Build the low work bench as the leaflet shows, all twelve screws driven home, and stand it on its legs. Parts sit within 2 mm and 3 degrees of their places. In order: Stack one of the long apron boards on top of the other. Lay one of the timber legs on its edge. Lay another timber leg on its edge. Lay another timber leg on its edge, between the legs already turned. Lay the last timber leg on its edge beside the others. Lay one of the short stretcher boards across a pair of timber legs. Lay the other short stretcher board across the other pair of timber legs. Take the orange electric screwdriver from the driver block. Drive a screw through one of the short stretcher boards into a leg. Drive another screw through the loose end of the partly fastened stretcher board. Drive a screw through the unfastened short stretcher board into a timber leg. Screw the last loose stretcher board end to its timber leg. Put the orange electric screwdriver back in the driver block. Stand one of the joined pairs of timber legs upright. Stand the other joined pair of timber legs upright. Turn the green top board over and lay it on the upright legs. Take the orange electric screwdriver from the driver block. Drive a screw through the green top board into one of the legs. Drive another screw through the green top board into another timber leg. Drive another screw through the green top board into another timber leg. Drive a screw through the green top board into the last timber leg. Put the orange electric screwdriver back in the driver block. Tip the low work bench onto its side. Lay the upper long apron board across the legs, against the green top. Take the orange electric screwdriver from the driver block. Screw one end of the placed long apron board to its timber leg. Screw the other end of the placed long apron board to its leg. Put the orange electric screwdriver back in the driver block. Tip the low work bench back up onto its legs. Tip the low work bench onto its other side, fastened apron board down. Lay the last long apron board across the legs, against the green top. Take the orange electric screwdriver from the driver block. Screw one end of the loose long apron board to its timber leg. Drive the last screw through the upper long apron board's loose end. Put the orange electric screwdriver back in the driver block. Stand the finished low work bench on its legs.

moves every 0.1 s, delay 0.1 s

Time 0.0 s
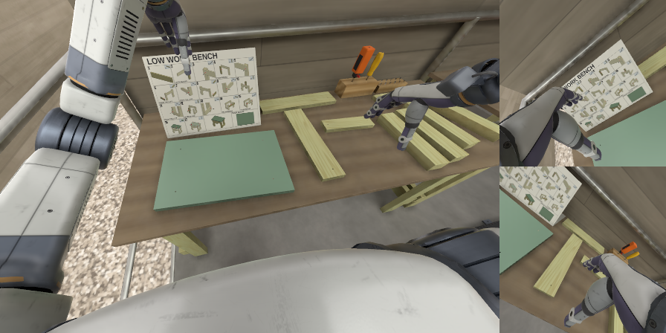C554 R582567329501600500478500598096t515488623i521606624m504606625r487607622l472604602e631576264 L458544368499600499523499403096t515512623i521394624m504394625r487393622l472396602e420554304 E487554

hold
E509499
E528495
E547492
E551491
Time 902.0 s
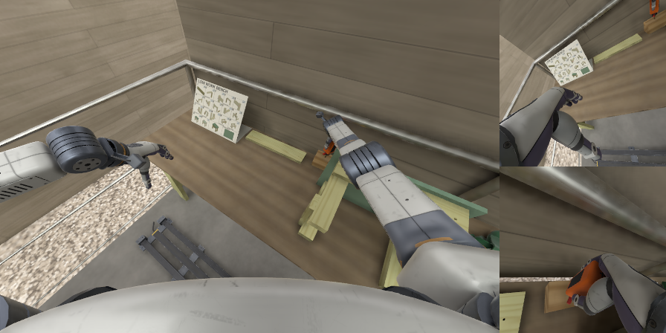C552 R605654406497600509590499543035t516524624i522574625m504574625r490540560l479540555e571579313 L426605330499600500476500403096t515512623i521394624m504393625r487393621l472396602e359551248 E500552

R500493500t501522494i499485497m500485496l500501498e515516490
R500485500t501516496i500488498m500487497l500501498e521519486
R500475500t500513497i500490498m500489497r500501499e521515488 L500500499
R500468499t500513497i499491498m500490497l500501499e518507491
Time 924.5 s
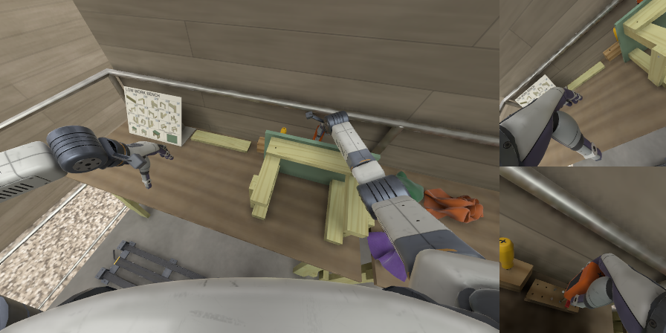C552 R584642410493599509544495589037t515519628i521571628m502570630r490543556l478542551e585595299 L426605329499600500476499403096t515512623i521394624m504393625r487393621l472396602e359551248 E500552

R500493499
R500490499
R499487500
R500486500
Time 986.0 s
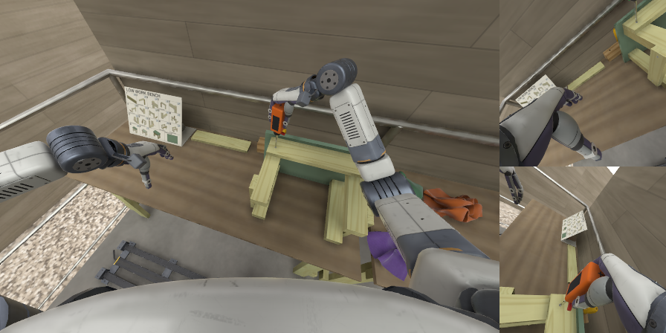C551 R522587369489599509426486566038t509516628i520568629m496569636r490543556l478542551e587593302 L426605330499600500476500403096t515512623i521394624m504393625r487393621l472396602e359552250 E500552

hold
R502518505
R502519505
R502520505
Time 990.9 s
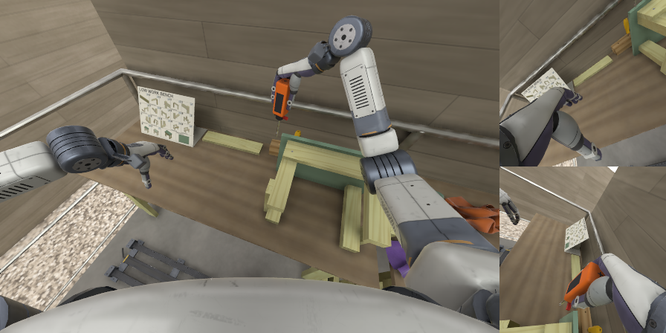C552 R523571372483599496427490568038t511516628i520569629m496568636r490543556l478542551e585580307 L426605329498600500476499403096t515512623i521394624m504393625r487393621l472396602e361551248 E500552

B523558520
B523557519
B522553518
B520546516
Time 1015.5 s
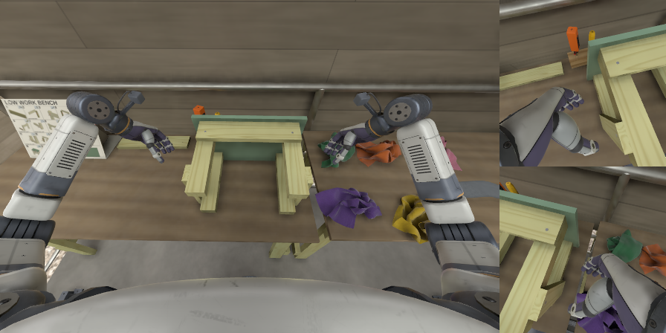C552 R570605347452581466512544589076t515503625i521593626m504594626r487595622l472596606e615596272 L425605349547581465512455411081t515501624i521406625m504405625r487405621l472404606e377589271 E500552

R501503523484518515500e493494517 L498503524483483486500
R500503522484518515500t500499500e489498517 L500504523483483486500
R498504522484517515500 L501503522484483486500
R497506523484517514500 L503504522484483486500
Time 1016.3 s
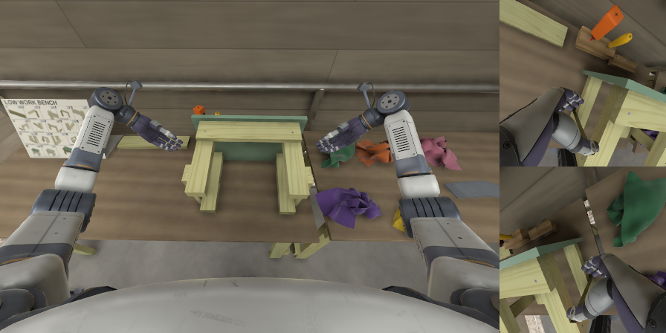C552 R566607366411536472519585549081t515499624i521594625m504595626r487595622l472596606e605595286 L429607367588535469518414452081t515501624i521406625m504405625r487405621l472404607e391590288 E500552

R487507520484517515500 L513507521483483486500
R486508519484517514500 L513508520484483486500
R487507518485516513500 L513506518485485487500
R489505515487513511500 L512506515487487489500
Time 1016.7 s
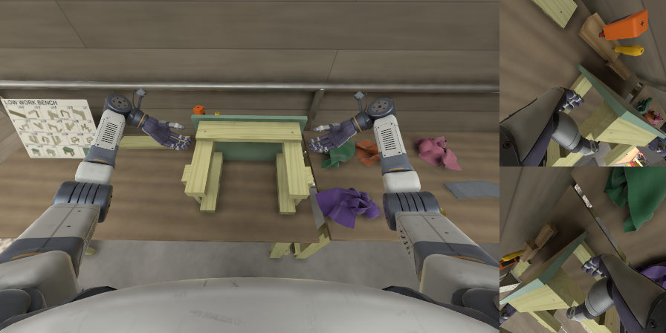C552 R561609375401512490509597524081t515499624i521594625m504595626r487595622l472596606e598596291 L435609376598511486507403477081t515501624i521406625m504405625r487405621l472404607e399591294 E500552

R492504511491509508500 L508504511491491492500
R494503507494507505500 L505504507494494495500
L502502504497497498500
R499500501499501501500
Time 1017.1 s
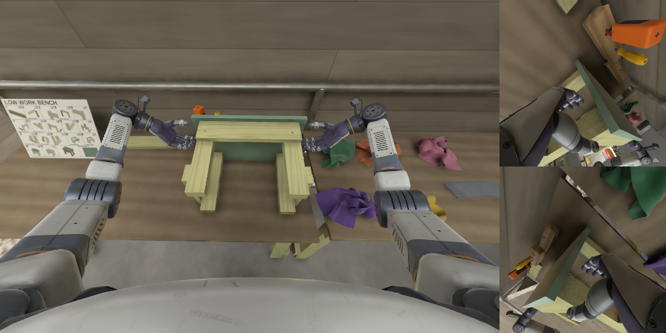C552 R558610379400501500501599512081t515499624i521594625m504595626r487595622l472596606e594598293 L438610380600500496499401489081t515501624i521406625m504405625r487405621l472404607e403591296 E500552

hold
R500500500
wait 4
R500500499
hold
hold
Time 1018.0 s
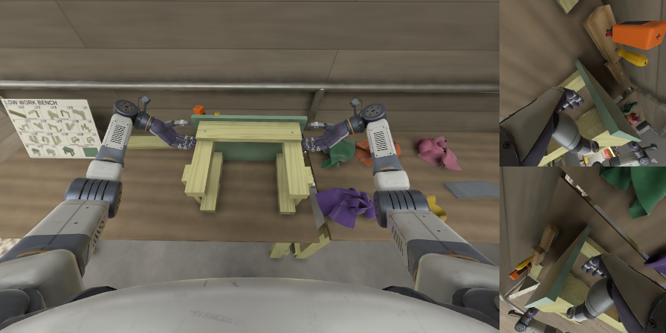C552 R558610379400500501500599511081t515499624i521594625m504595626r487595622l472596606e593598293 L438611381600500497499401490081t515501624i521406625m504405625r487405621l472404607e403591297 E500552

hold
R495500500 L504499500
R489500501 L510499499
R482500500 L517499498
R478500499 L522499498
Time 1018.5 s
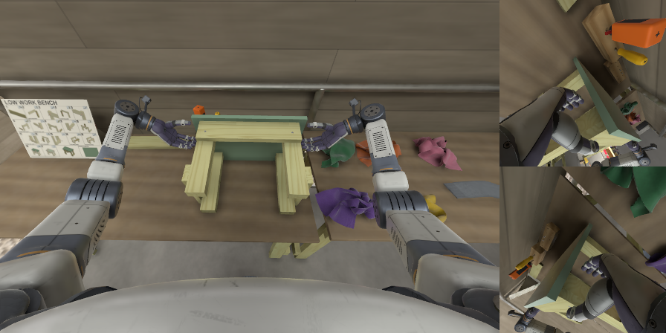C552 R556610379400500501500599511081t515499624i521594625m504595626r487595622l472596606e593598293 L440610381600500497499401490081t515501624i521406625m504405625r487405621l472404607e404592296 E500552

R477501499 L524500499
R478500500 L524500499
R478500500 L523500499
R479500500 L521500499
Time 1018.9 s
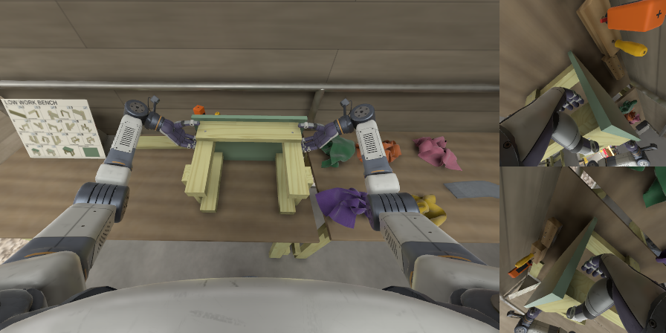C552 R548610379400500501500599511081t515499624i521594625m504595626r487595622l472596606e589601292 L448610380600500497499401490081t515501624i521406625m504405625r487405621l472404607e407596295 E500552

R482500500 L517500499
R488500501 L511500499
L505500500
R499500500
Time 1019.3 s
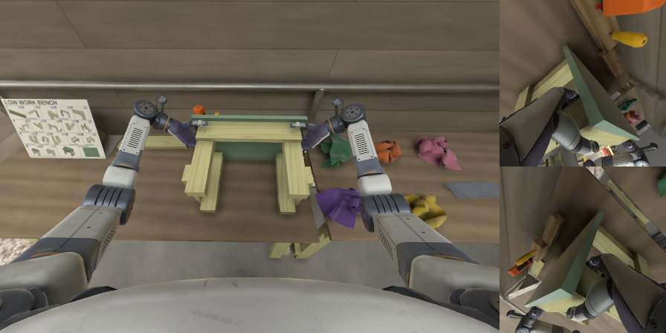C552 R540610379400500501500599511081t515499624i521594625m504595626r487595622l472596606e586603292 L455610380600500497499401490081t515501624i521406625m504405625r487405621l472404607e409598295 E500552

hold
hold
R500500500
Lt502483500i500515500m500515500
Lt504468500i501519501m499516501
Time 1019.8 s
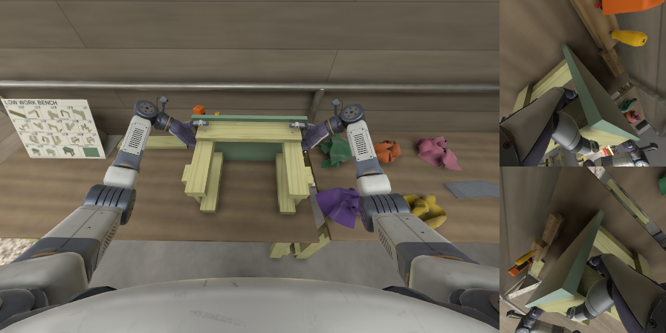C552 R539610379400500501500599511081t515499624i521594625m504595626r487595622l472596606e586603292 L456610380600500497499401490080t515501624i521406625m504406625r487405621l472404607e409598295 E500552

Lt504461498i502520500m499518499
Lt506456488i500506500m500520495
Lt505453483i499516499m500521494
Lt505454483i498518499
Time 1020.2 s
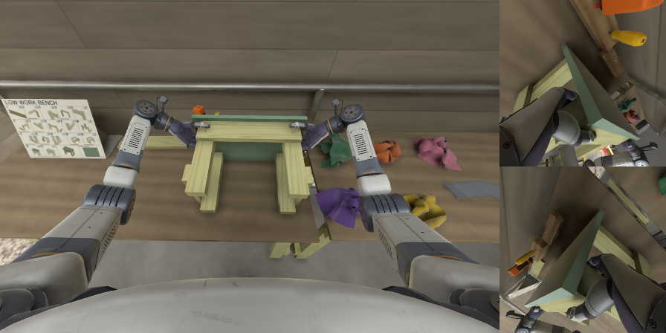C552 R539610379400500501500599511081t515499624i521594625m504595626r487595622l472596606e586603293 L456610380600499497499401490051t518483626i522417626m503417626r487405621l472404607e409598295 E500552

Lt505456484i499520499m501522494
Lm501523494
Lt504456484
hold
Li499519498
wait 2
Rt502515500i500486500m500485499
Rt504531500i501480501m499483501 Li500519498
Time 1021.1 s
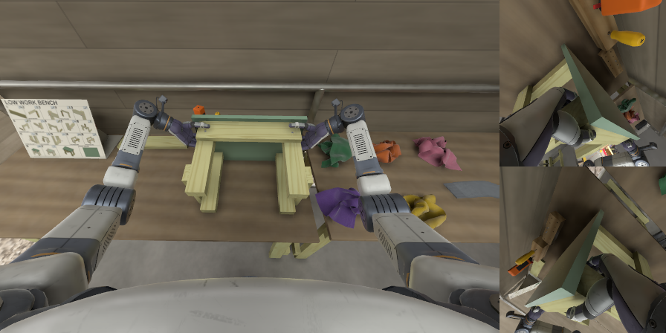C552 R539610379400500501500599511079t515499624i521594626m504594626r487595622l472596606e586603293 L456610380600499497499401489050t518482626i521416627m503416626r487405621l472404607e409598295 E500552

Rt504539498i502479499m499482499
Rt503527497i501479497m500480495
Rt501509499i502478496m500480494
Rt502524498i502478496 Lm501522494
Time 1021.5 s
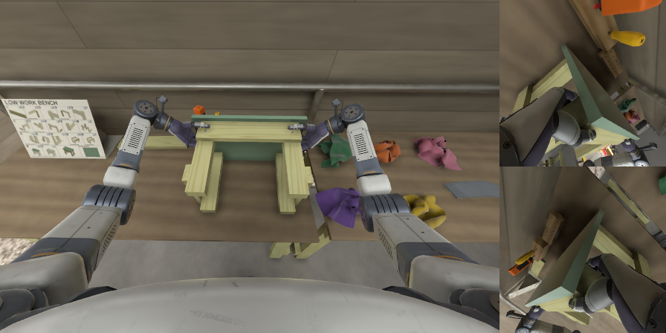C552 R539610379400500501500599511051t518513626i523580626m504580626r487595622l472596606e586603293 L456610380600499497499401489050t518482626i522416627m503416626r487405621l472404607e409598295 E500552

Rt503535496i501479496m500484496
Ri499479495m501487496
Rt503535495
Rt502533495i497477494m500485495 Lt503456484
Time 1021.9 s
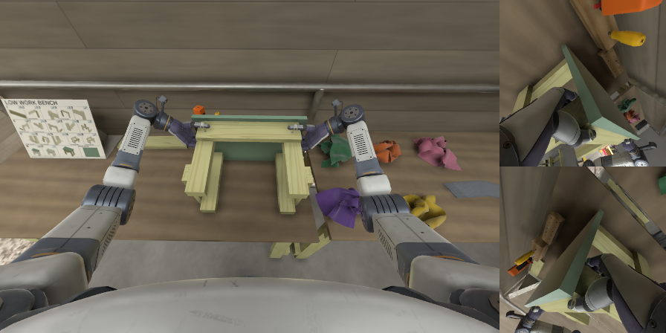C552 R539611379400500501500599511051t518512627i527578626m504578626r487595622l472596606e586603293 L456610380600499497499401489050t518482626i522416627m504416626r487405621l472404607e409598295 E500552

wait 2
R498496500 L501500498500500500500
R497493496503500500500 L502496495502500500500
R495486490506500500500 L503489490504500500500
R494478484508500500500i496475494 L504482483506500500500t502457484i499520498
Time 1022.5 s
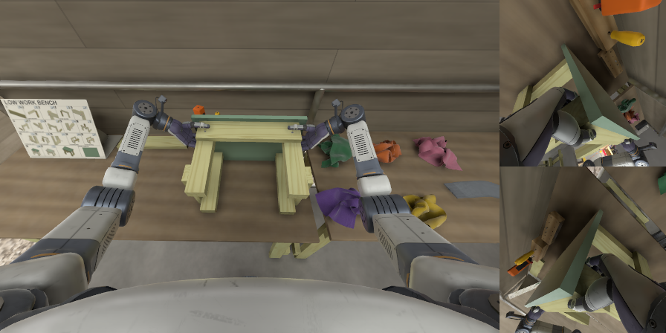C552 R539610378400500501500599511051t519513627i527578626m504579626r487595622l472596606e586604291 L456609379600500497499401488050t519481626i522416627m504416626r487405621l472404607e408599293 E500552

R493470477510500500500t500530495m500482495 L504475474509501499500t501459485i499522498m500524494
R492464472513500500500t501529495i497474495m500480495 L505469469512501498500t500462486i499524498m501526494
R493463469515500500500 L504468466513501499500
R494464470515499501500 L505470468512501499500l501502501
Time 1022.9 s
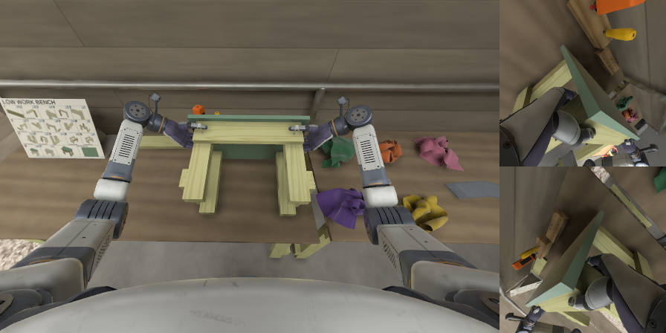C552 R539604370400501502502598521051t519516627i527582626m503582626r487595622l472596606e590608283 L456604371600501498500402478050t519478625i522413627m503413626r487405621l472403606e404603285 E500552

R494465474514499501500i497473495m501479495 L505470472512501499500
R494466479513499501500 L505471478512501499500
R493469488512499501500 L504472488511501499500t505459484i500521499m501525495l500502501
R493472499510499502500 L504475498509501499500
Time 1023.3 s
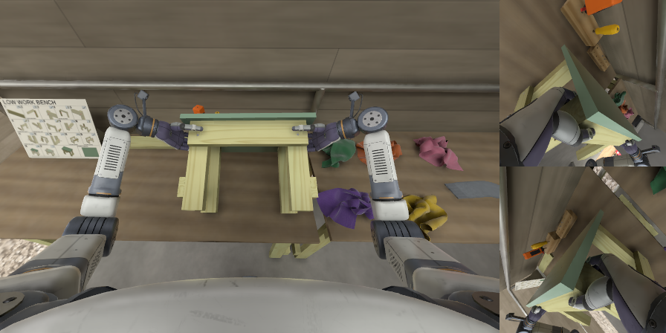C552 R538594361400502502503593537051t518516627i527582626m504582626r487595622l472596606e593611276 L455595361600501498500407463050t518478625i521413626m503413626r487405621l472402606e399608276 E500552

R494478513508499502500 L504479511507500499500
R495483523507499502500 L505483521505500500500l501502501
R495488528506498502500 L506486528505500500500
R494489528506499502500 L506487529505499500500
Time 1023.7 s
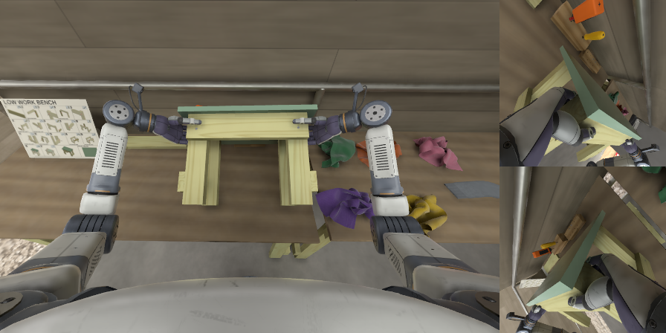C552 R538589366400502502503590544051t519516627i527582626m503582626r487595622l472596606e592609280 L455591366600500498499410456050t520477625i521411626m503413626r487405621l471402606e400606280 E500552

R493490521507499501500 L505489521506499500500
R494490511509499501500 L504489510508500499500
R495490496511499501500 L505489494510500499500
R496490482512500501500 L505489481511499499500
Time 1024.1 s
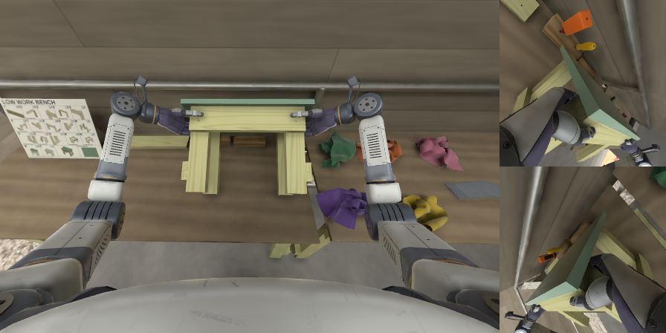C552 R538590375400502500502587549048t516518627i528582626m503581626r487595622l472596606e589606286 L455591375600501498499413451050t519477625i521411626m503412626r487405621l472402606e404603285 E500552

R495488470514500502500 L506488469513499499500i500523499
R494487463515500501500 L505487462514500499500t502460484
R494486460515499501500 L505487459514501499500m501524495
R494488459515499501500t501529495 L505488459514501499500t499460484
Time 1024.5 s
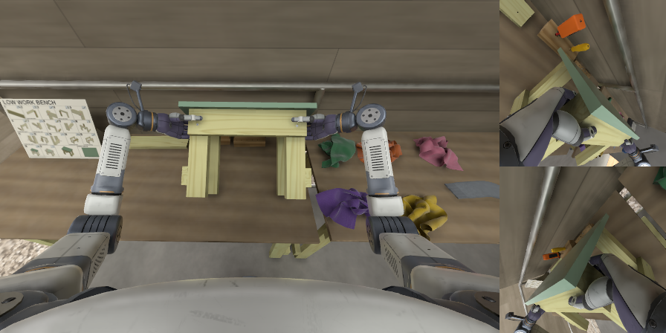C552 R538590368400501501502579561049t519517627i528582626m503581626r487595622l472596606e591612277 L455590368600501499500421439050t522477625i521411626m503413626r487405621l472403606e401609277 E500552

R494490459515499501500i496474495m501481495 L505491459514501500500
R494492458514499500500t500530495 L505494458513501500500
R494494458514499500500m501482495 L504497458513501499500i500522499
R495497459514499500500t499531495 L504500459513501499500t498459484m502523495
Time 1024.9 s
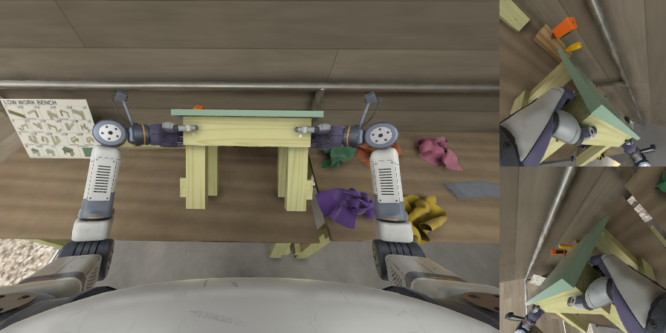C552 R538587354400501501502567575050t520515627i528582626m503580626r487595622l472596606e593618264 L455587354600501499500433426050t522478625i521412626m502414626r487405621l472404606e398615263 E500552

R495500460513499501500 L505503461513501500500
R495503462512499500500m501483496 L506505464512501500500t497459484
R496505466511499500500i496475496 L506506467510501500500i500521499m501522495
R497506470510498500500t498532495 L507507471509501500500i500520499
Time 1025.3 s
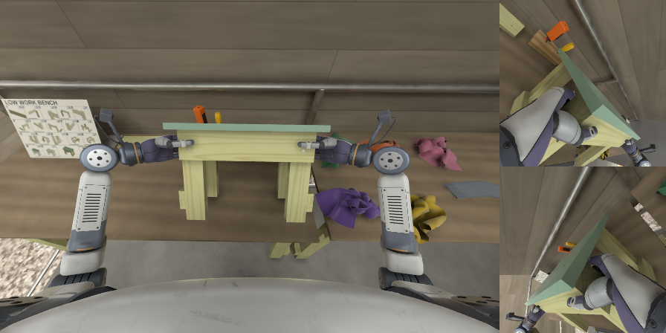C552 R538587340400501502502553585051t521514627i528581626m504579625r487595622l472596606e593624249 L455587340600500499500448415050t523478625i521413626m503415626r487405621l473404606e399620248 E500552

R497507476509498500500i496476496m500484496 L507507476508501500500
R497507480507499500500 L507507481506501500500t500458484i499521499m501523495
R498508484505499500500t497533495m500485496 L507508485505501501500
R498508486505499501500 L507509487504500501500m501522495
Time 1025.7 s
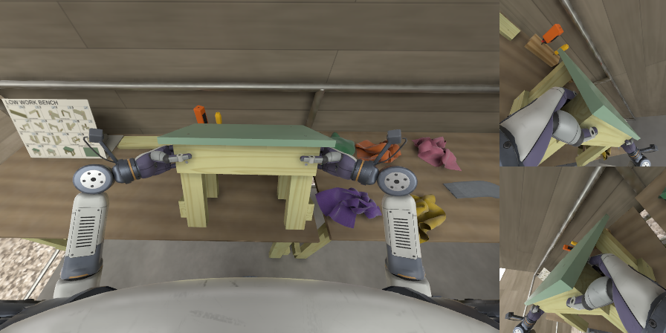C552 R538588330400501502502541591051t521514627i529580626m504578625r487595622l472596606e591626237 L455589330600500499499458409050t523479625i522413627m503416626r487405621l473404606e402623236 E500552

R498509487505499501500t496533495 L507509488504500501500
R499510487504499500500i496477496 L506510489503501500500
R499511488504498500500 L506510490503501500500
R500511489504498500500e488503480 L505510491503500501500
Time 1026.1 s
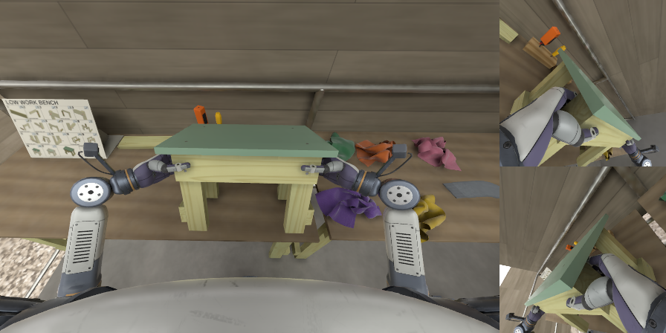C551 R538589325400501502502535594051t521513627i529580626m504578625r487595622l472596606e589627229 L455590325600500500500465406049t525480625i522415627m504417626r487405621l473404606e405624228 E500552

R500511489504499500500t495533494e487503480 L505509490503500501500
R500511490504499500500e489501480 L505509490503500501500m500520495
R500512490504498501500 L505509491503500501500
R501511490505498501500t495535495i495479496m500487497 L505509493503500501500
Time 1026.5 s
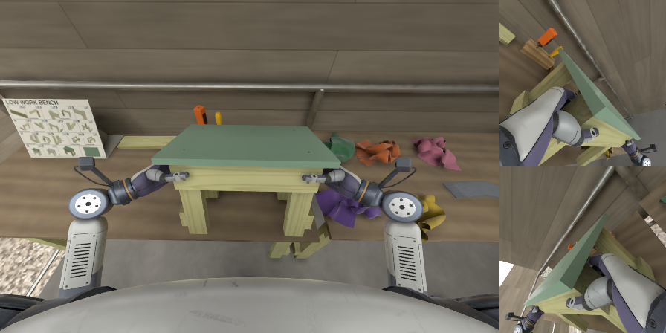C551 R538591319400501502503529596051t522512627i530579626m504577625r487595622l472596606e585627221 L455592319600500499499471404050t525481625i522416627m504418626r487405621l473404606e409625221 E500552

R501511491504499500500t494535495 L504509494502500501500
R501510494503499500500 L504508495501500501500
R500509497 L504508497500500501500
R500507499501498501500 L504507500500500501500
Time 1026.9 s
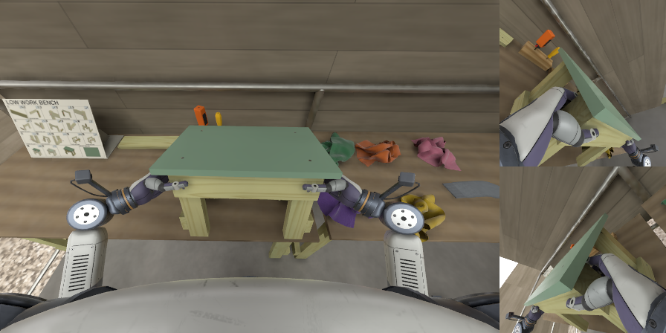C551 R538593313400501502502522597051t521512627i530579626m504577625r487595622l472596606e581627214 L455594314600500499499478402050t524482626i522417627m504418626r487405621l473404606e412625215 E500552

L504506502
Rm501487496
Ri495479496
hold
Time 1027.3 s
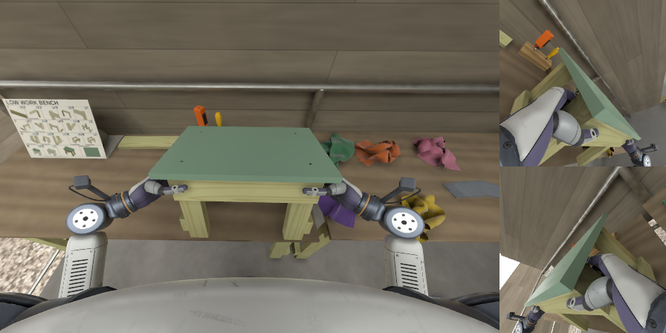C551 R537594312400501502502521598051t520512627i530579626m504577625r487595622l472596606e580626212 L455595312600500499499480402050t524482626i522417627m504418626r487405621l473404606e413625213 E500552

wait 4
R499507501502499500500 L504507501499500501500
R499509496504499500500 L503509496502500500500
R498513488506498500500m500487497 L503514489505500500500
R498516483508498500500e490492471 L504517483507499501500
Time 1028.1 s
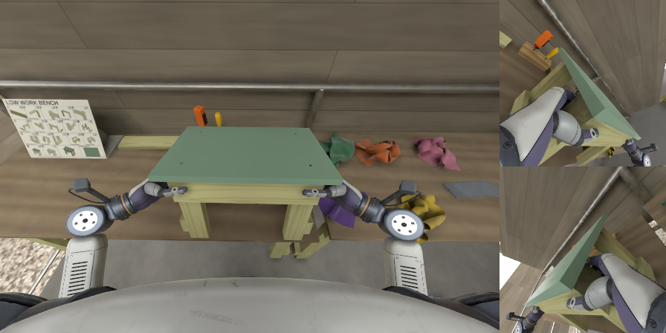C551 R537595310400501502502519598051t521512627i529579626m504577625r487595622l472596606e579626210 L455596310600500499499482402050t524482626i522417627m504418626r487405621l473404606e414625211 E500552

R498518481509499499500e496488467 L503519481507499501500
R498519482509499500500e501486469 L503519482507500501500e517493472
R498517487508498500500e503487476 L502517487506500500500e506491476
R498515491507499500500e499490483 L502515491505500500500e503491481
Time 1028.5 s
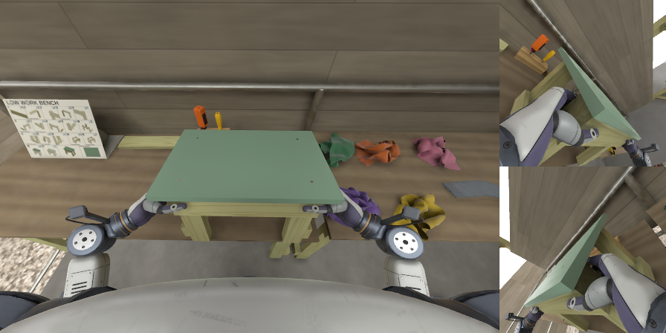C551 R537599302400501502502508600051t520512627i529579626m504577625r487595622l472596606e576622198 L455600303600500499499493400050t524483626i522417627m504419626r487405621l473404606e422623200 E500552

R498514493506499500500e496493487 L501513494504500500500e504493486
R498512492505499500500e496493488 L501512494503500500500e503493488
R497510490505499499500t499535494e498493489 L502510492503500500500t502455483e502493488
R497509490505499499500t500535495i496479496e500493491 L502509492503499500500e501493488
